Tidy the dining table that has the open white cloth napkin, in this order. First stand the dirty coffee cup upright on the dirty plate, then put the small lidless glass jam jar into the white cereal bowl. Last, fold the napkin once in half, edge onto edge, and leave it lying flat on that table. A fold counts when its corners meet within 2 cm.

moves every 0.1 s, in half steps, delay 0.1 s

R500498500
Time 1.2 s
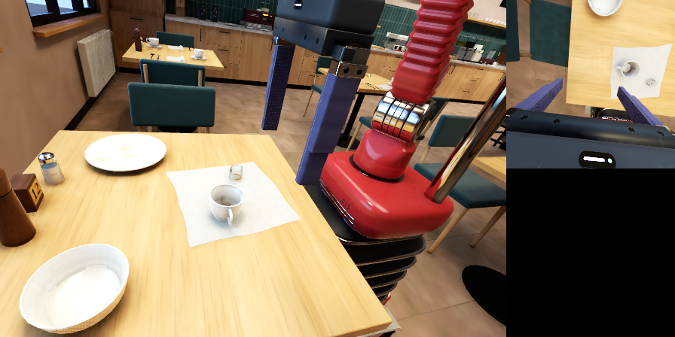C533 R517536322500600500476500597128

R496508509500504500500
R492522523500512502500
R486544542499522504500
R481560557499530504500
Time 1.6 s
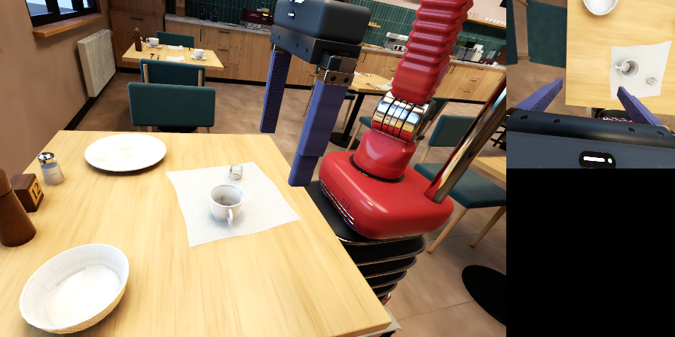C533 R515539325500600500481500598128

R474572570499536504500
R472576574499538506500
R471580576501538506500
R473582578501540506500
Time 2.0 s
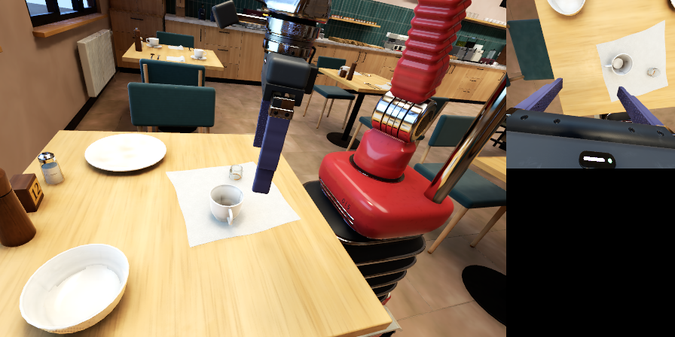C533 R510554339497600500506500600128

R473582578501540506500
R473580578501540506500
R472578574503538507500
R474574572503536507500
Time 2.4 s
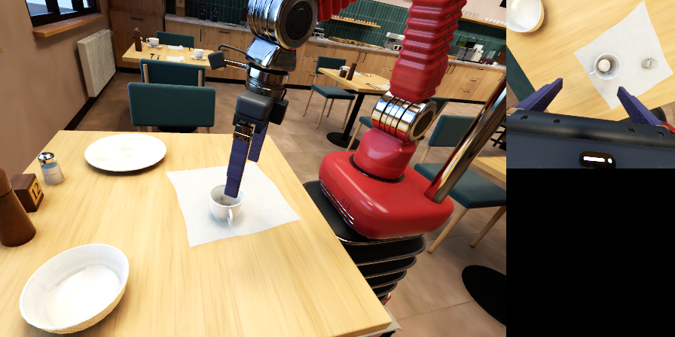C533 R505571355493600502533500594128

R478562561503530505500
R485548548502524502500
R490528529502514502500
R497510514502506502500
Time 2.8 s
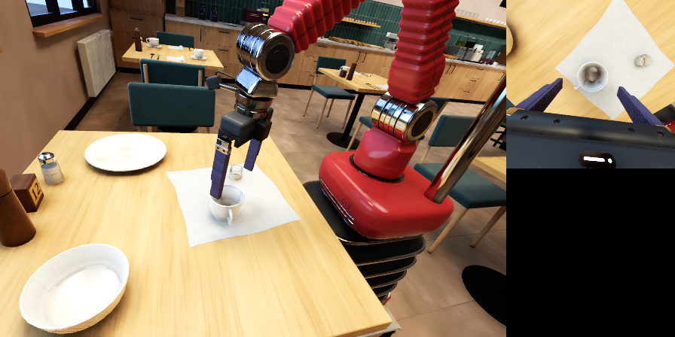C533 R501584366492600505551500586128

hold
hold
hold
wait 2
R500496500
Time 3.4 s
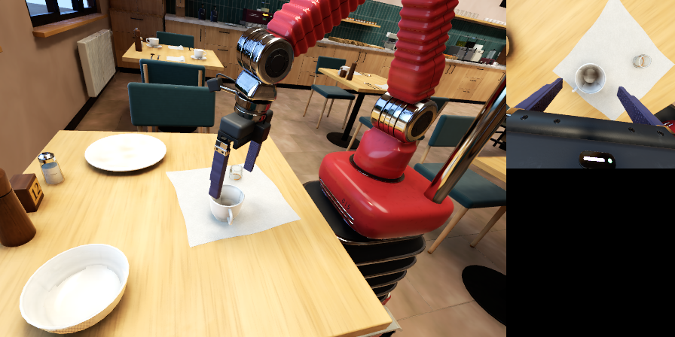C533 R501584367491599505552500585128

hold
R500496500
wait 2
R500500500500500500490
R498516502
R495538503
R493560505
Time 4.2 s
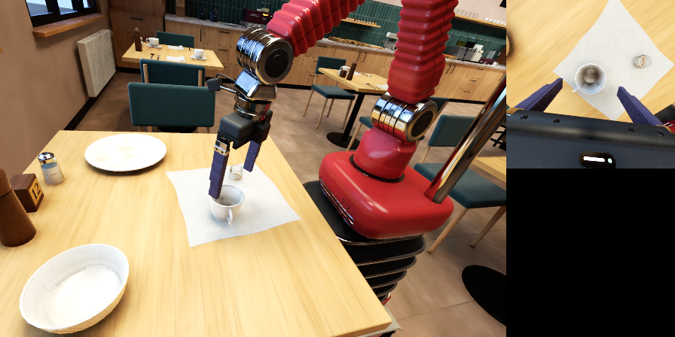C533 R500585367491599505552500585128

R489572504
R489576504
R491572504
R493558505
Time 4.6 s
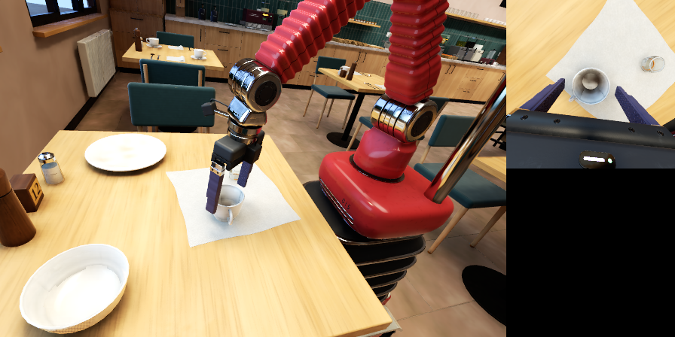C533 R498601368491599506552500585118

R495540503
R498520502
hold
hold
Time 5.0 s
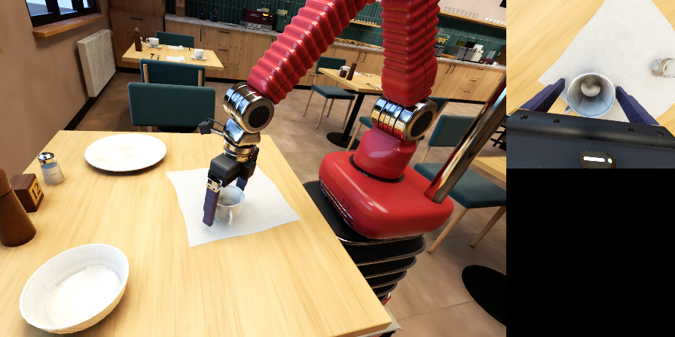C533 R497608368491599506552500585118

hold
R500496500500500500460
R500496500500500500460
R500498500500500500460
hold
R500498500500500500460
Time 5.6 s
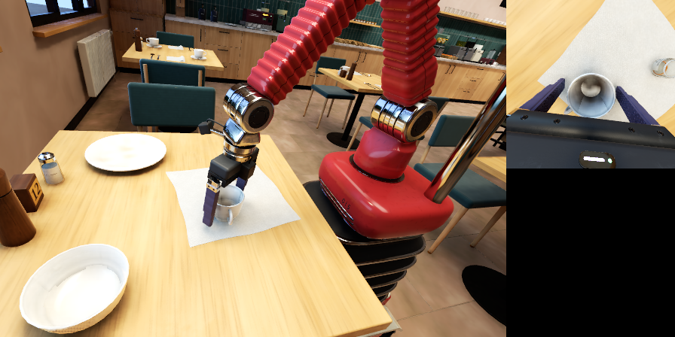C533 R497608368491599506552500585116

R500496500500500500460
R502496500500500500460
R502498500500500500460
R500498500500500500490
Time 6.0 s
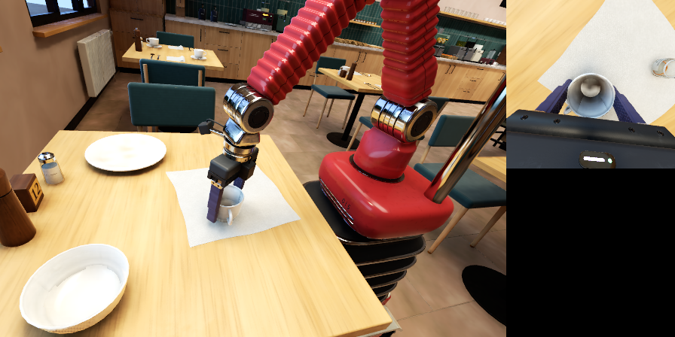C533 R497608368491599506552500585086

R500498500500500500490
R500498500500500500490
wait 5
R502476500
R500450502
R488422508
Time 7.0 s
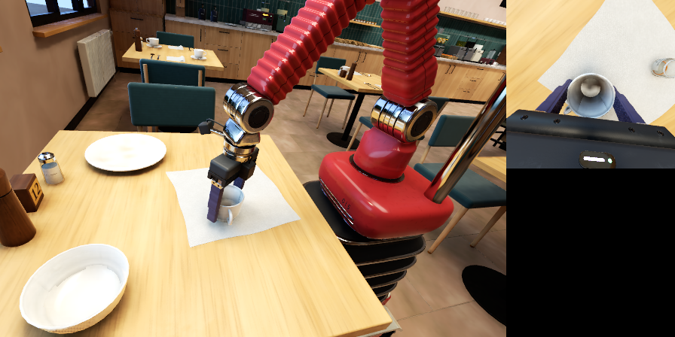C533 R497608368491599506552500585085

R474410518500498500500
R449420533500492500500
R426442549500488500500
R407472560500488500500
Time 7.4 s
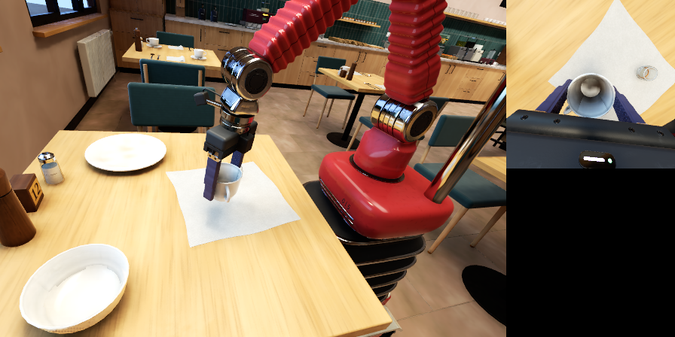C533 R492592372491599505550500586085

R403488563502488500500
R402496565502486502500
R402496565502486502500
R400496565500486502500
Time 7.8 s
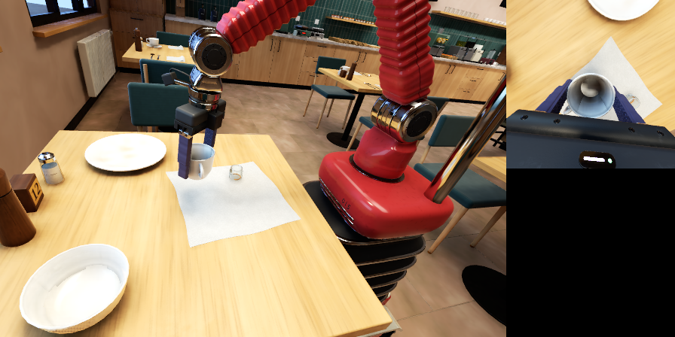C533 R471588386491600504541500591086

R400498565500488500500
R402498565500488502500
R402498565502486502500
R402496565502486502500
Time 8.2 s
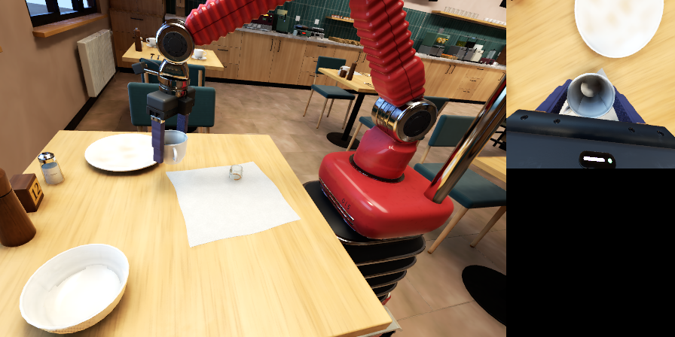C533 R454588397491600503534500594085

R402496565502486502500
R402500565500488502500
R403504563500488502500
R410514558500490502500
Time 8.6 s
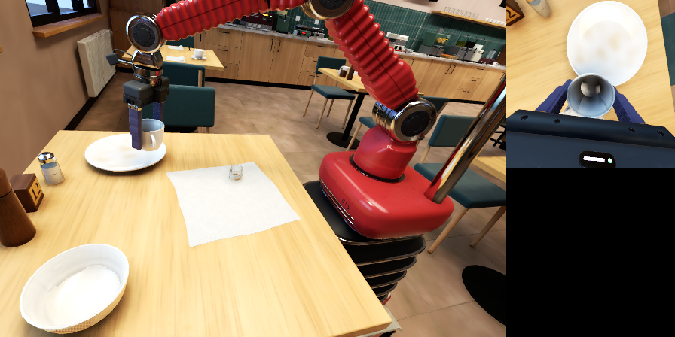C533 R434588411490600502524500597085

R419522554502494502500
R435528543
R451524531
R475512516500498502500
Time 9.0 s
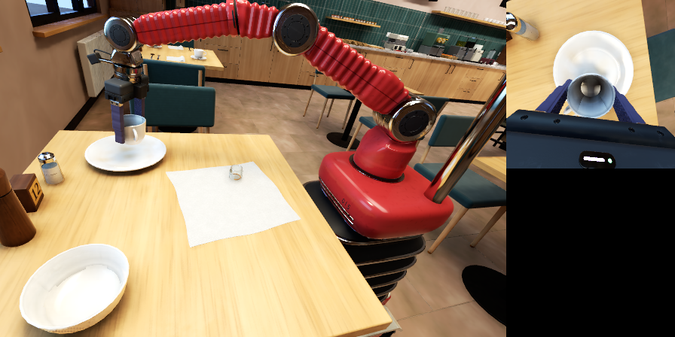C533 R418593422491600502520500598085

R491502506
hold
hold
R502512500
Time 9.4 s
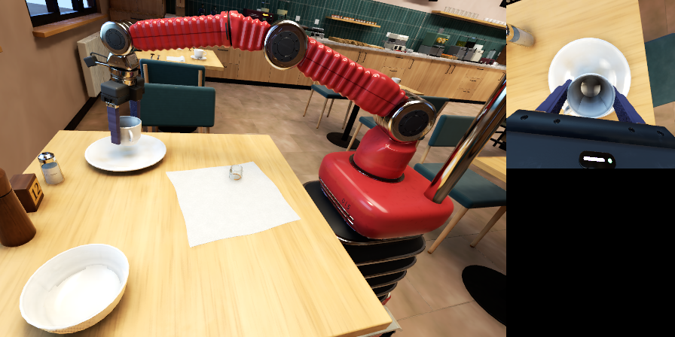C533 R414595424490599502519500598085

R500528500
R502542500
R500542500
R502536500
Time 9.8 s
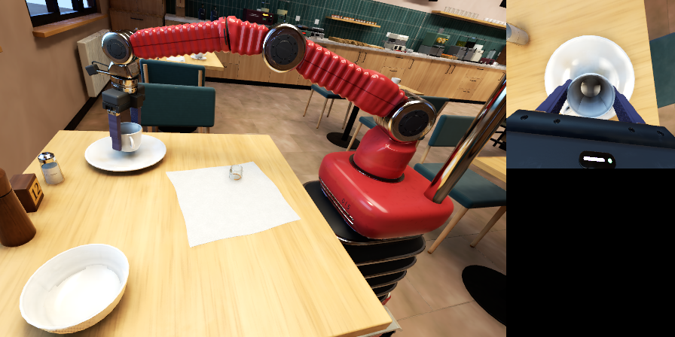C533 R415602424490599502519500598085

R502524500
R502510500
hold
hold
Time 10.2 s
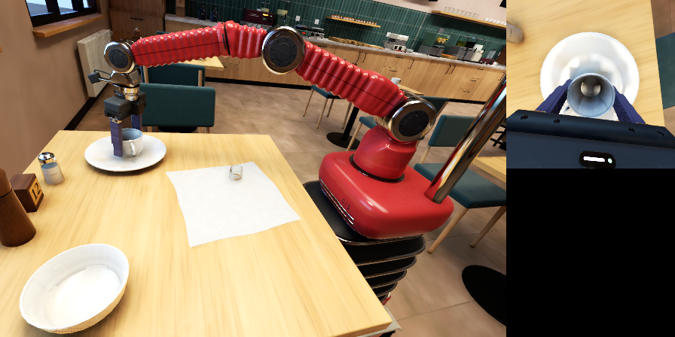C533 R414606424490599501519501598085

R500502500502500500520
R500500500
hold
hold
R502498500
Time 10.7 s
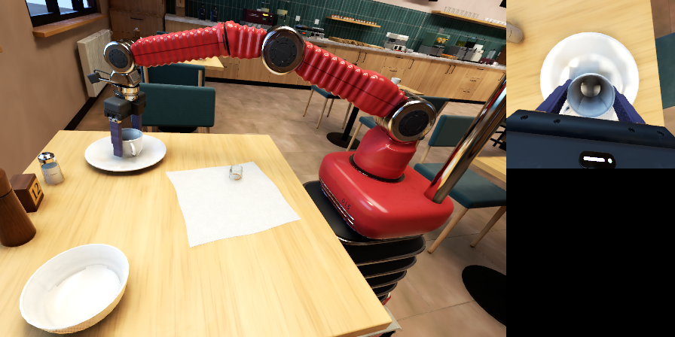C533 R414606424490599502519500598085

hold
R500496500
R500494500
R502476498
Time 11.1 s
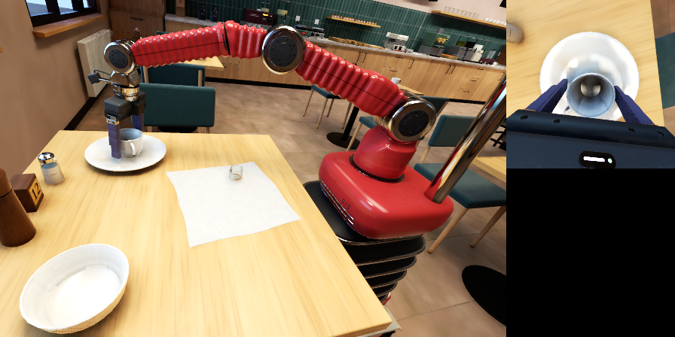C533 R414606424490599502519500598105

R506452499
R510424500
R516408499
R535404496500494500500
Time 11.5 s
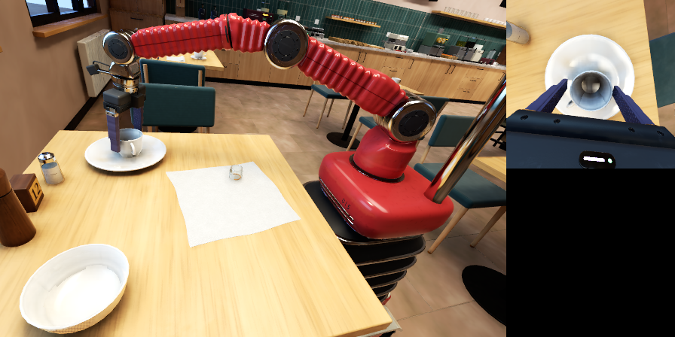C533 R415598424489599502519500598105

R560418493500488500500
R579444493500482500500
R587474490500478500500
R596494490500476500500
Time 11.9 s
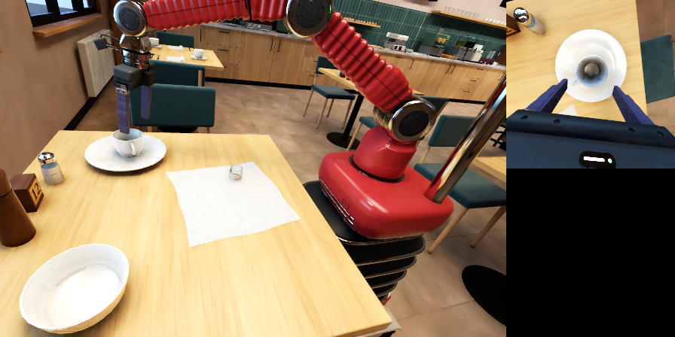C533 R426582422488599501512500599105

R606498489500474500500
R614500489500472500500
R616500487500470500500
R616500487500470500500
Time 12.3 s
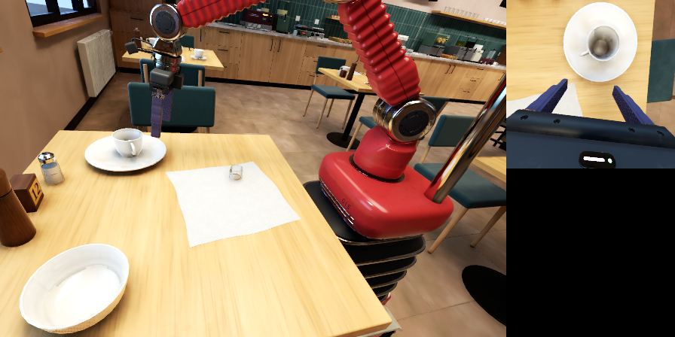C533 R449582420487599499491500600105

R616500487500472498500
R616502487500472498500
R614502487500470500500
R614504489498472500500
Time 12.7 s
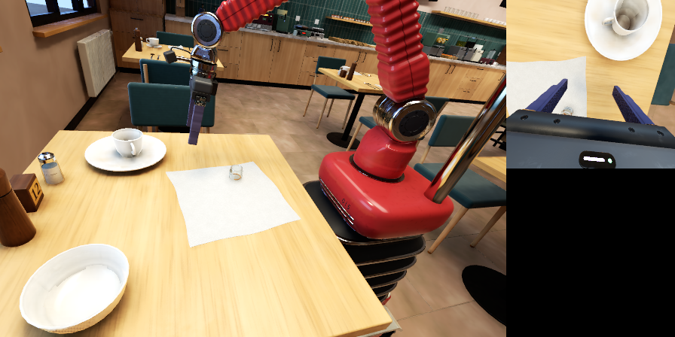C533 R469583417487599497473499596105

R614508489498474500500
R610518488500476498500
R600532486500482498500
R580540487500488498500
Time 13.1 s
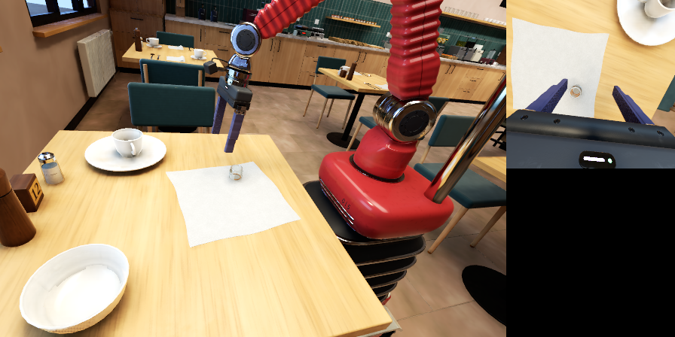C533 R492585414487599494455500590105

R559540491
R536530495
hold
R504502499
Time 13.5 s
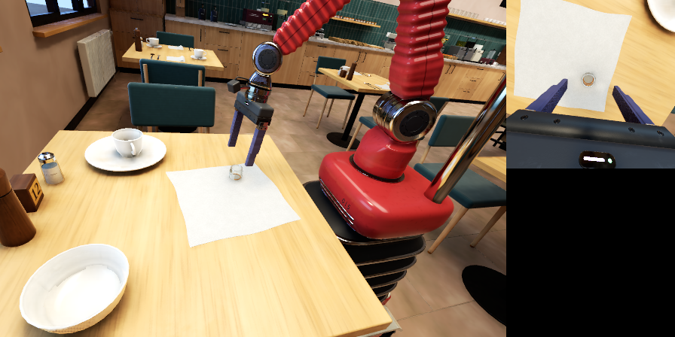C533 R504593412488599493451500587105

hold
hold
R496516497500500500464
R495538495
R491556492
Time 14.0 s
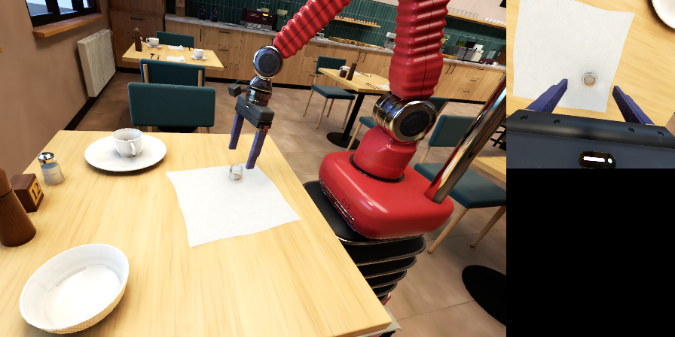C533 R504596412488599493451500587105

R492560490
R491552492
R495538495
R498520498
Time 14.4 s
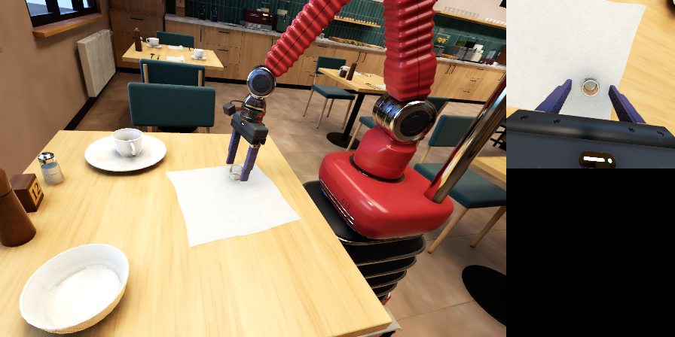C533 R503608410488599493451500587078

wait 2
R500496500
hold
R500496500500500500460
R500498500500500500460
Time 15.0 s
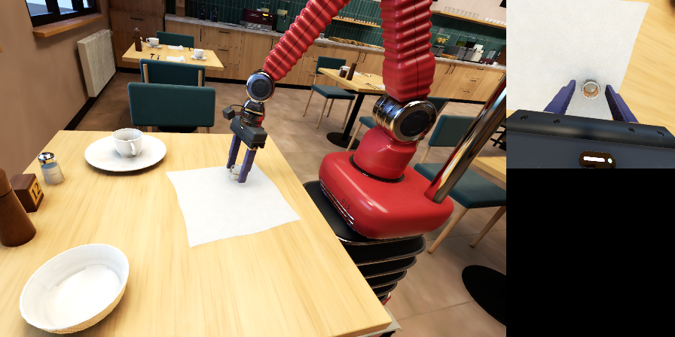C533 R503609410488599493451500587069

R500498500500500500460
R500498500500500500460
R502498500500500500460
R502498500500500500460
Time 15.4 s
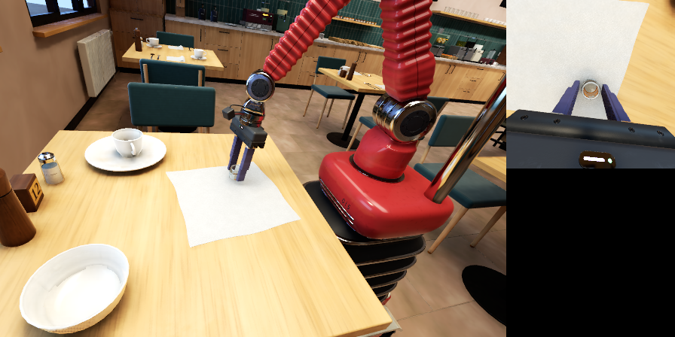C533 R503609410488599493451500587043

R500498500500500500461
hold
hold
hold
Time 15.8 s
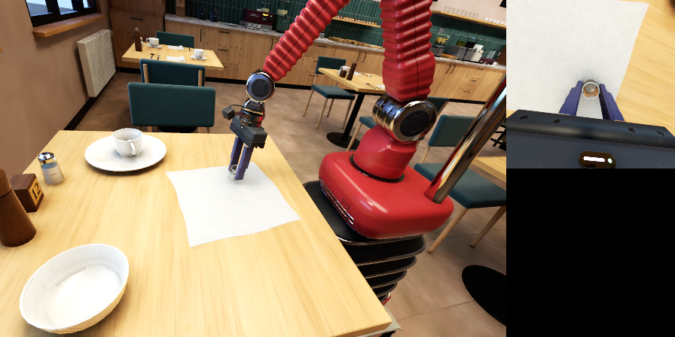C533 R503609410488599493451500587038

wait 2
R502474500
R500448498
R494420491
R486408477
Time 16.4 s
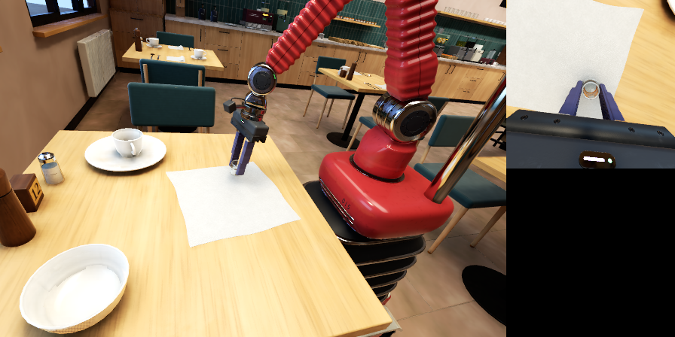C533 R503603409488599493451500587038

R474410452
R463426426498500500500
R450454407
R446478398
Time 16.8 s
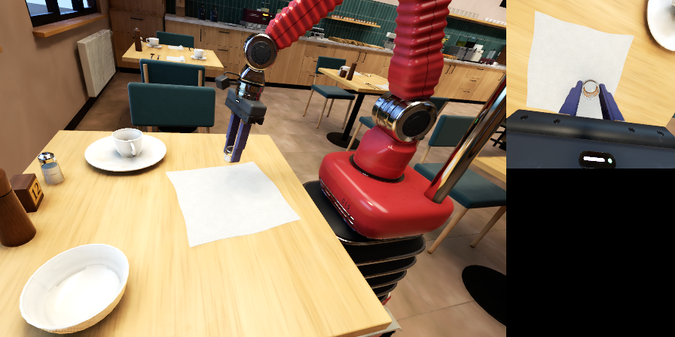C533 R497587399488599494451500587038

R445494394
R445496392
R445498394
R445498394
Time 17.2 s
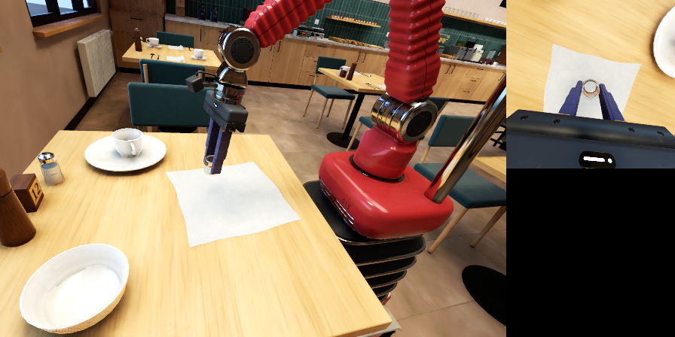C533 R485585378488599494451500587038

R443498394
R443498394
R445498394
R445498394
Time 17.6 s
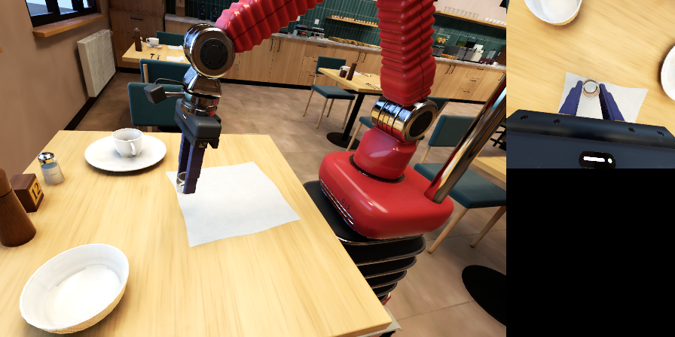C533 R473586356488599494451500587038

R445498394
R445498394
R445500394
R445504394
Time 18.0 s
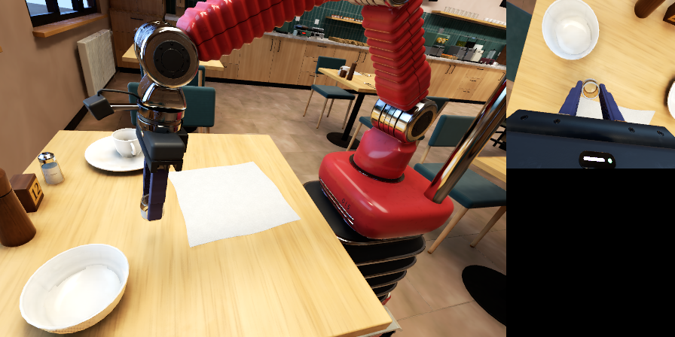C533 R462585335488599494451500587038

R446510398
R450516407
R459518425
R469516447
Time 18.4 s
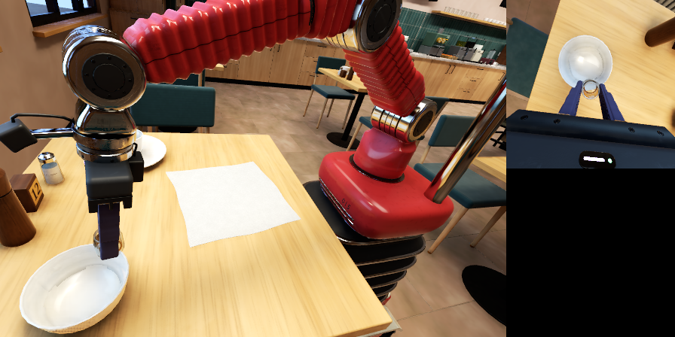C533 R451588316488599494451500587038

R483506472
hold
hold
hold
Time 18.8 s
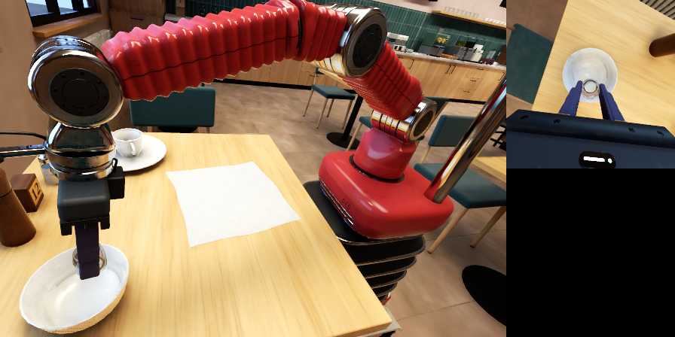C533 R448590311488599493451500587038

hold
R495510495
R490522490
R486536487
R484538487
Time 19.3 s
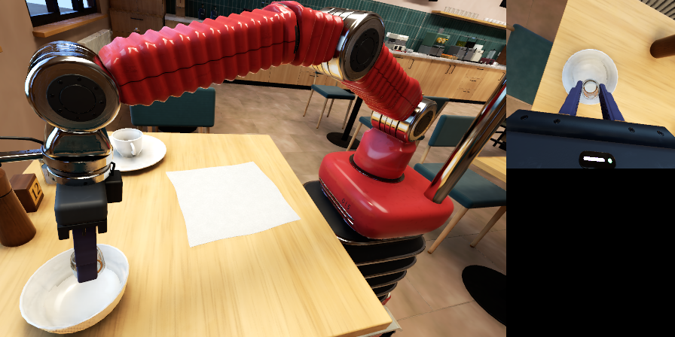C533 R447593309488599493451500587038

R486544489
R489544492
R495542495
R498540498
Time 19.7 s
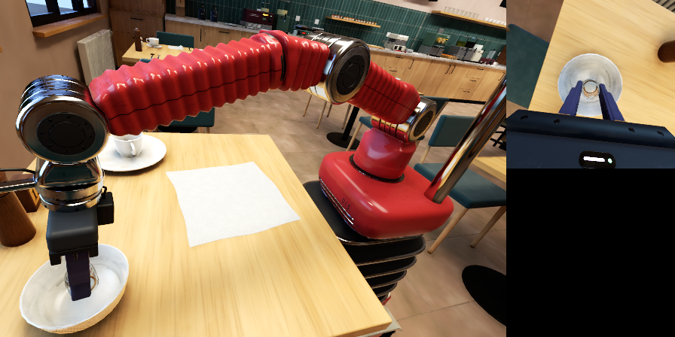C533 R444601308488599493451500587038

R500530500
R502522500
hold
R502506500
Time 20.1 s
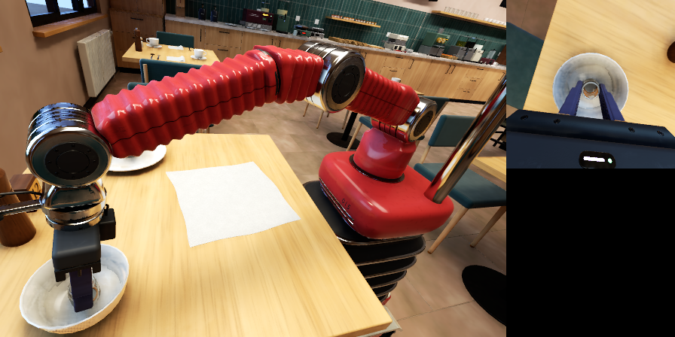C533 R444608307488599493451500587038

hold
hold
R502502500500500500510
R502498500
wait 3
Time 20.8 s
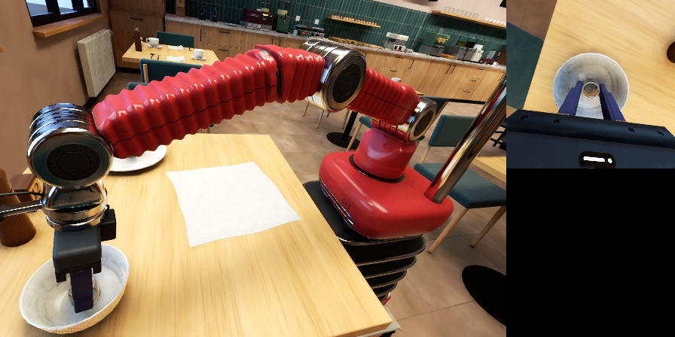C533 R444608307487599493451500587048

hold
hold
R502492502
R506476503
R511452506
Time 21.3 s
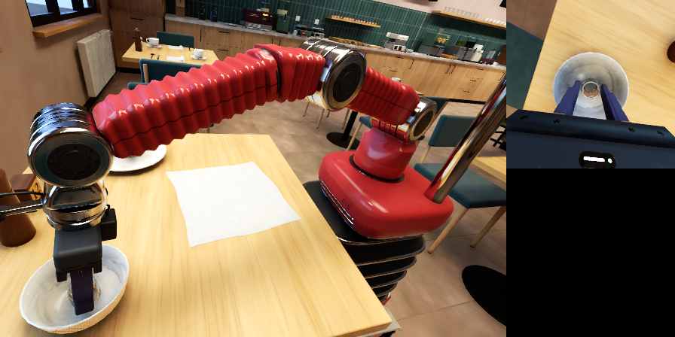C533 R444606308487599493451500587048

R518426512
R525406519
R533406539500506498500
R543422561501512496500
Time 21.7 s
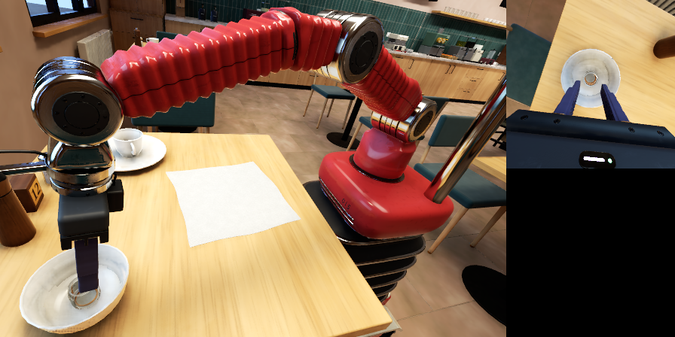C533 R448593310487599493451500587048

R551452585501518496500
R557478598503520496500
R557494606503522494500
R555498606503524494500
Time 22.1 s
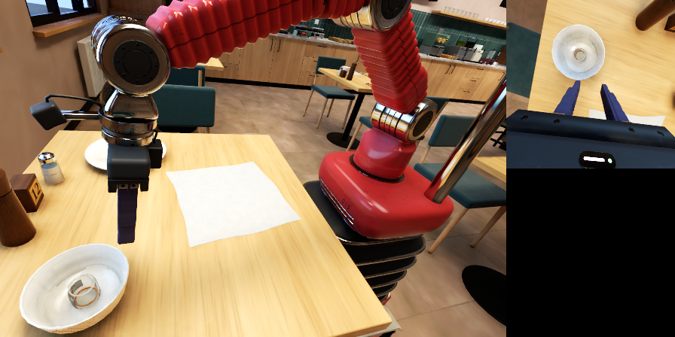C533 R459585327488599495462500593048

R555500606503524494500
R555500606503524496500
R555500606501524496500
R555498606501524494500
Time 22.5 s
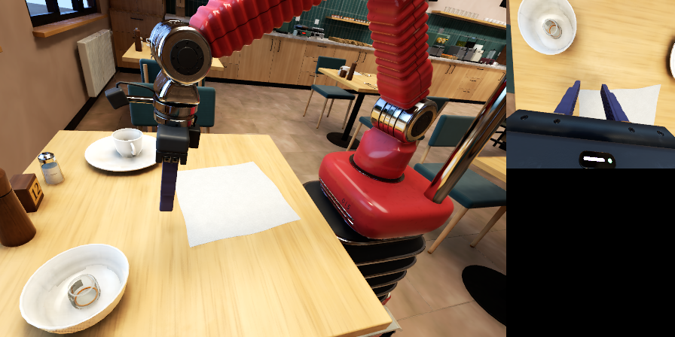C533 R470585349490599498479500598048

R555500606501524494500
R554500604503524494500
R554500604503522494500
R553500606501522494500
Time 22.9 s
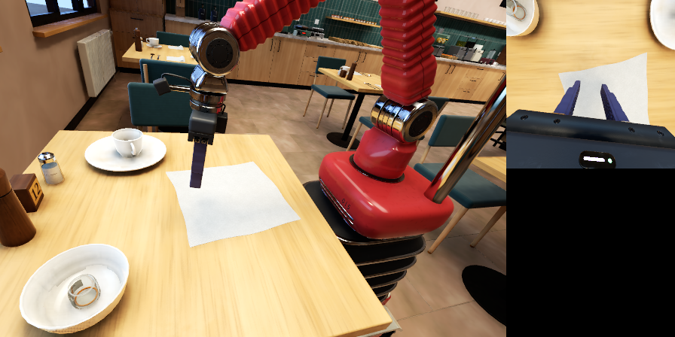C533 R481586369493600499495500600048

R555498606501524496500
R555498606501524496500
R556500604501524494500
R556500604501524494500
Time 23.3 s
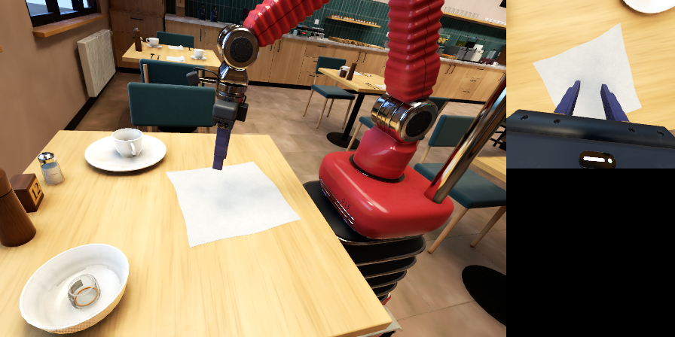C533 R492586391496600500511501599048

R556500604501522496500
R554502604501522496500
R554514604501520496500
R552526599501516496500
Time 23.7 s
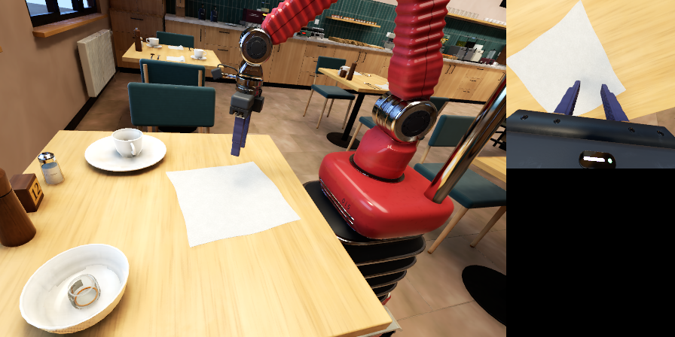C533 R504587411498600499527501596048

R548540591503510496500
R542548579502506498500
R533546561
R524536543
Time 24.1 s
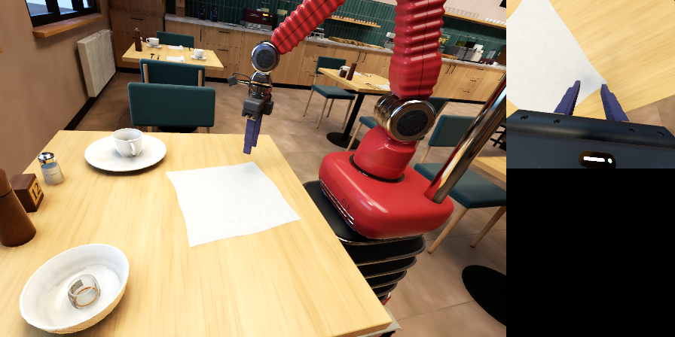C533 R513596428500600499534501594048

R512518523
hold
R500498500
hold
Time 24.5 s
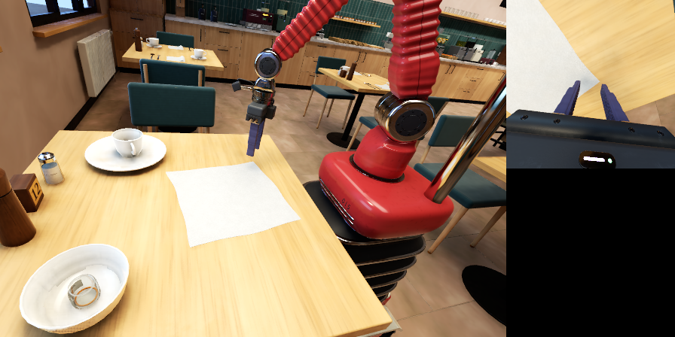C533 R515599433500600500534501594048

hold
R500512500500500500487
R500526500
R502538502
